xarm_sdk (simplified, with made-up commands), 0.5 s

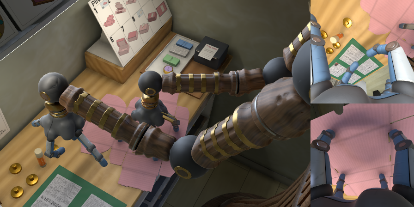R 544 26 818, 0 0 -100, 70 72 0, 195, tips 0 -110 179, 110 0 179, 0 110 179, -110 0 178. L 692 293 950, 0 0 -100, 1 -100 0, 40, tips 0 30 163, 144 0 160, 0 -30 163, -146 0 157. Base. Camera 122 736 1983, 32 -56 -77, -85 -53 4
right.set_servo_cartesian([544.2, 26.5, 818.2, 179.9, 0.0, 135.7])
right.set_gripper_position(850)
right.move_thumb(0.0, -110.0, 178.9)
right.move_index(109.8, -0.1, 179.1)
right.move_middle(-0.2, 109.8, 179.0)
right.move_ring(-109.6, -0.4, 178.4)
left.set_servo_cartesian([692.2, 293.0, 949.9, -179.9, 0.0, 0.4])
left.set_gripper_position(174)
left.move_thumb(0.0, 29.9, 163.0)
left.move_index(143.8, 0.0, 159.6)
left.move_middle(0.0, -29.8, 162.9)
left.move_ring(-146.4, 0.0, 157.0)
base.move(0.0, 0.0, 0.0)

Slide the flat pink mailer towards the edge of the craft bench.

right.set_servo_cartesian([536.3, 27.2, 812.4, 180.0, -0.1, 133.0])
right.move_thumb(0.0, -110.6, 178.7)
right.move_index(110.3, 0.5, 178.9)
right.move_middle(0.0, 109.3, 179.1)
right.move_ring(-109.6, 0.6, 179.4)
left.set_servo_cartesian([692.3, 293.1, 949.9, -179.9, 0.0, 0.4])
left.set_gripper_position(173)
left.move_thumb(0.0, 29.9, 162.7)
left.move_index(146.5, 0.0, 157.0)
left.move_middle(0.0, -30.2, 162.9)
left.move_ring(-145.8, 0.0, 157.1)
base.move(0.2, 0.0, 0.0)
